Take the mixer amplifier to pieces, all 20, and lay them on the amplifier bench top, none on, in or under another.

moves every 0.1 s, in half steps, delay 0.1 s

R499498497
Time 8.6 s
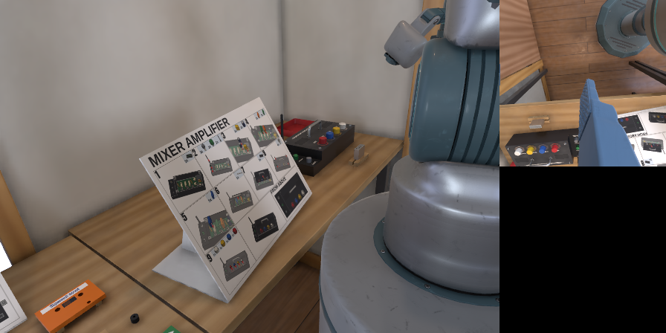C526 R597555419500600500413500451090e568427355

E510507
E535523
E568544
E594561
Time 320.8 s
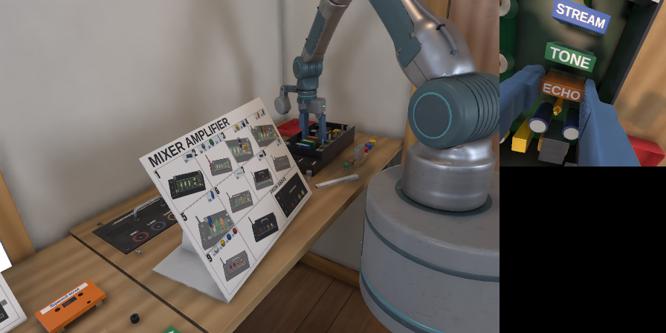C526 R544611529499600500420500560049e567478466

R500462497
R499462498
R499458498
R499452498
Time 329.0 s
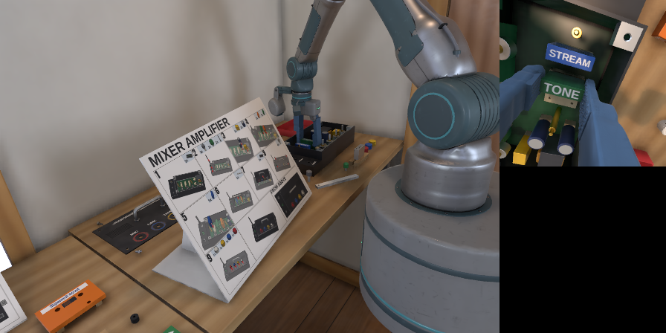C526 R538609522500600500420500560049e564474462

R502460499
R503460498
R502454496
R501452494
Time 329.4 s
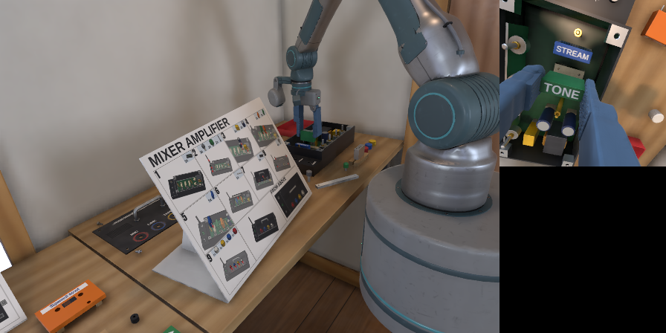C526 R538600522500600500420500560049e566470458

R499468496
hold
hold
hold
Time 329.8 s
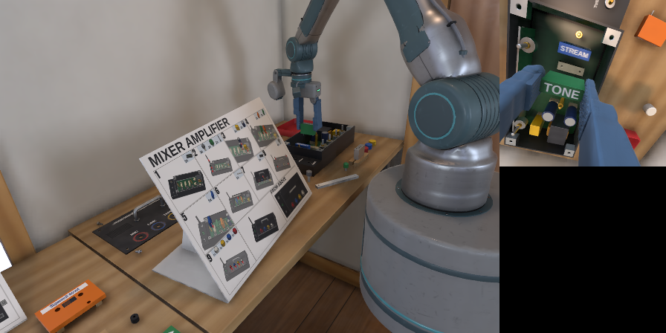C526 R538597522500600500420500560049e567469456

R493482488497500502500
R484468475492500506500
R463468451484500512500
R443480428476500518500
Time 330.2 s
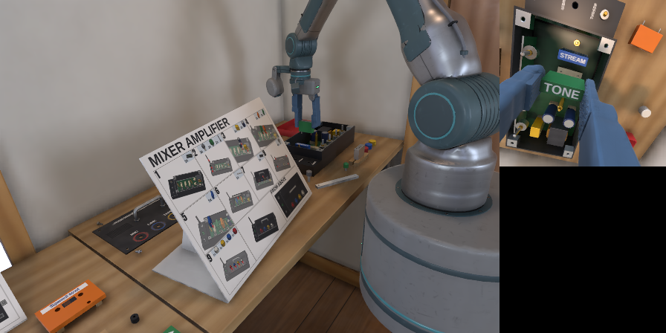C526 R534592517496600494420500560049e567467453

R430496415471502522500
R427508410470502523500
R429522411470502523500
R433536413471502525500
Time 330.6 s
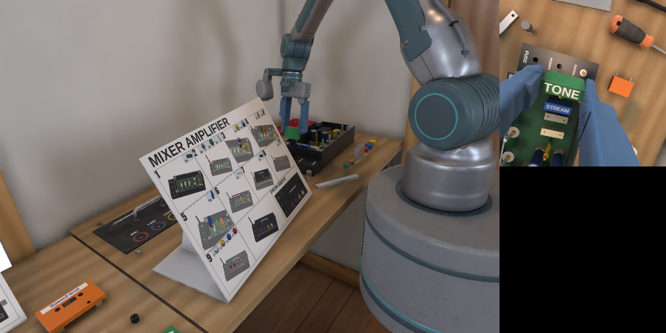C526 R519594499481595474421501561049e564468453

R439552421473502524500
R448560434476502519500
R468562459484502512500
R487558480493502508507
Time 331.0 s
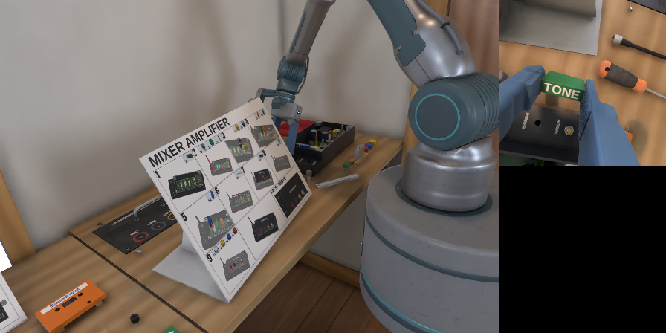C526 R508606486469586460422501562049e558476460

R498546491
R502534496500500500500
R500524497
R500518497
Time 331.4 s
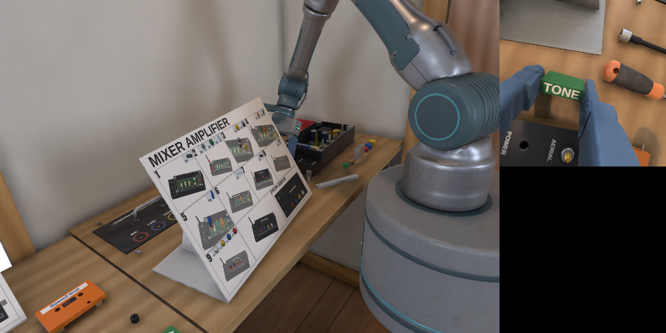C526 R508615485467585459422500562049e555481465

R500514497
R502516499
R500516497
R498514494503500500515
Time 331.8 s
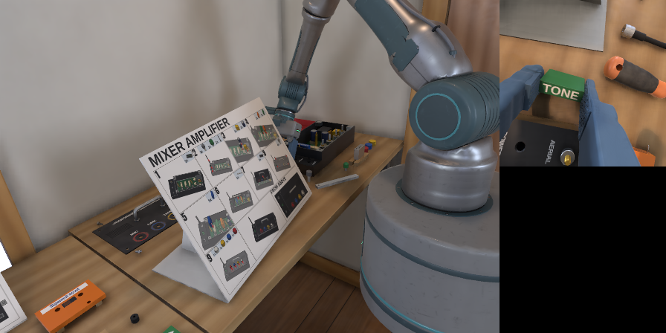C526 R508616486468585458422501562050e555482466

R497510493503500500511
hold
hold
hold
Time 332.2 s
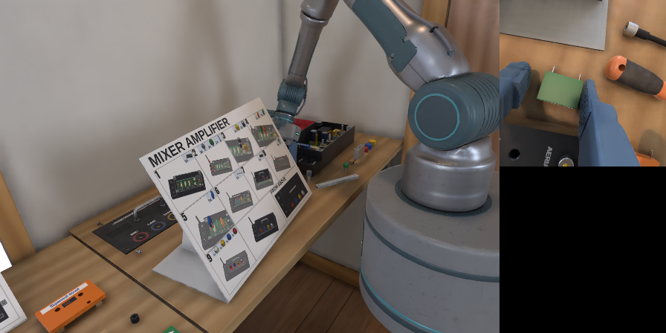C526 R508618485467585459422500562061e554483466

hold
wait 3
R500484500
R500470500500500500497
R503448500502500499500
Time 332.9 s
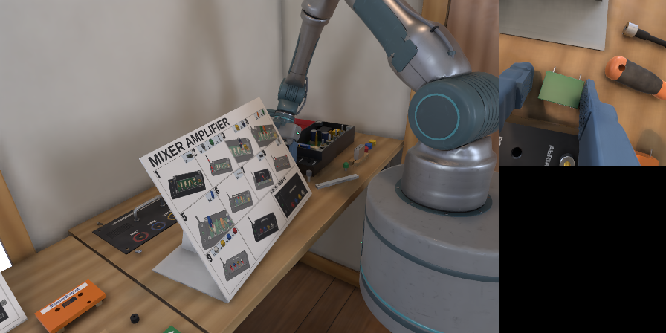C526 R508616485467585459422500562061e555481465

R508432507505500496500
R525428528514500489500
R545436554523498481500
R558452569530498476500
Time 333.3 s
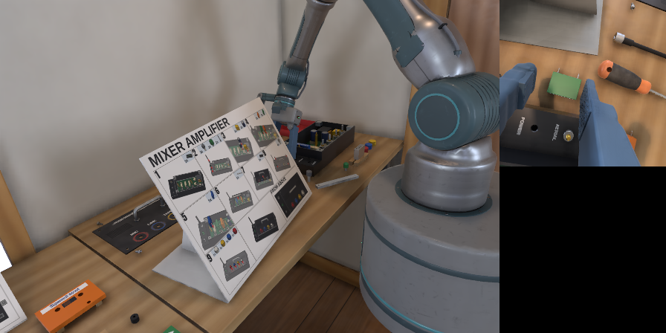C526 R512603490472590465422500562058e561471456

R562466576533498474500
R563478577533496474500
R563488575533496474500
R552502561529498478500
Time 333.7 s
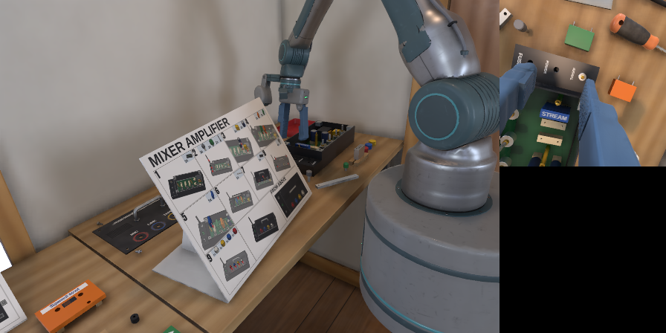C526 R525596506489599486420500560058e564467453

R537512542522498483500
R521520524513500490500
R510520510506500495500
R504512502
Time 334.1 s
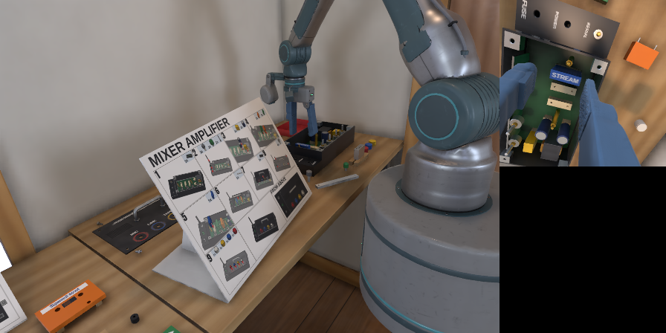C526 R532599514499600499420500560058e564469454

hold
hold
R500522497
R499546496
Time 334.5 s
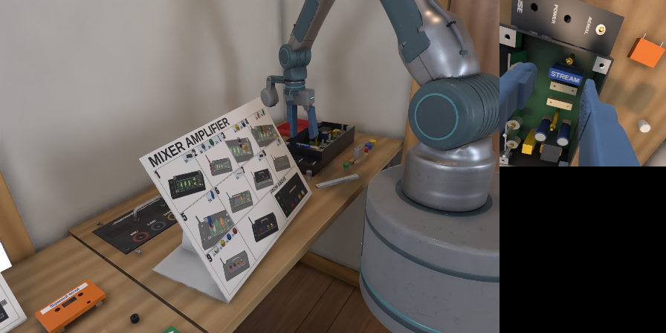C526 R532601515500600500420500560058e563470455

R499548496
R500532497
R502518496
R500512497
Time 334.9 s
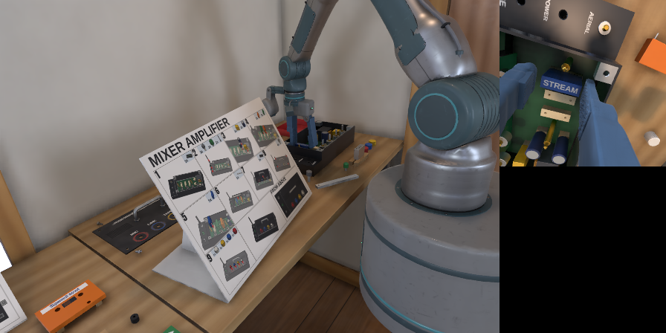C526 R532610515500600500420500560058e561474459

R502508499
R503506498
hold
hold
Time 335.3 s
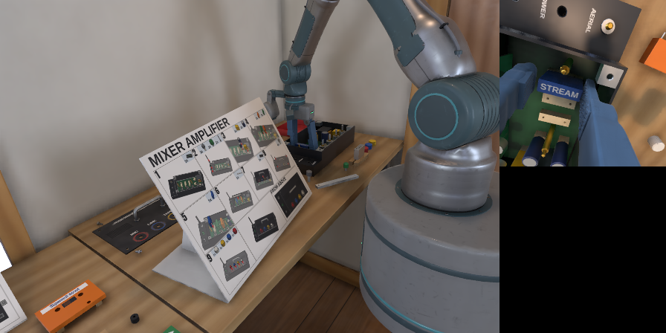C526 R532612514500600500420500560058e560474460

hold
R499496498500500500460
R499498498500500500460
R500498497500500500460
R500498497502500499460
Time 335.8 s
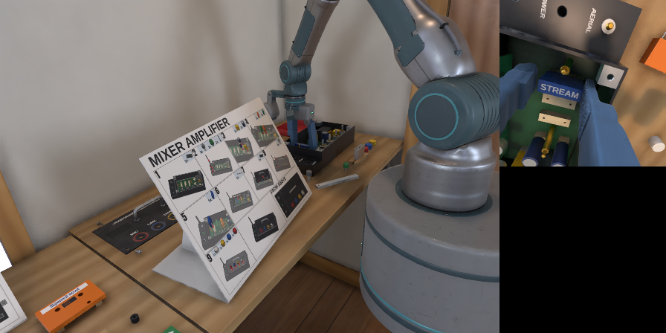C526 R532612514500600500420500560050e560474460

R499498498502500499490
R499498498500500500490
R499496498500500500490
R499492498
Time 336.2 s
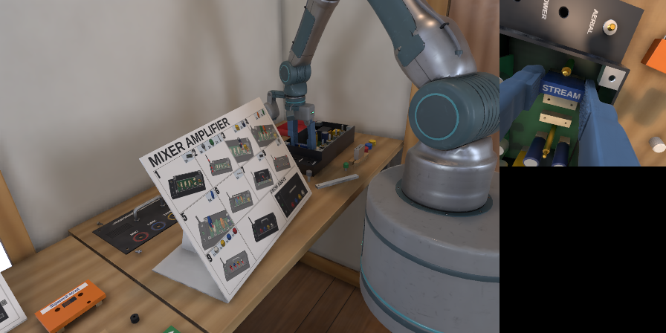C526 R532612514500600500420500560049e560474460

R500488497
R500480497
R500470497
R500464497500500500500
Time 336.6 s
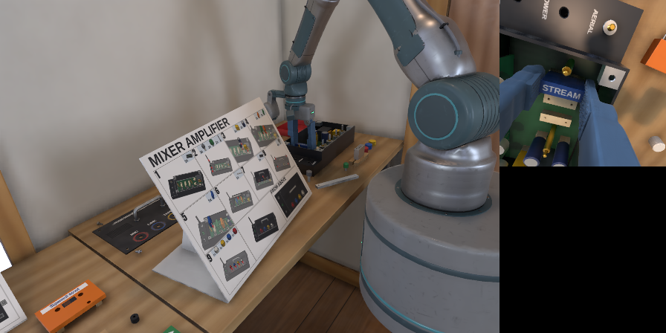C526 R532611514500600500420500560049e561473458

R500462497
R499462498
R500456497
R500450497
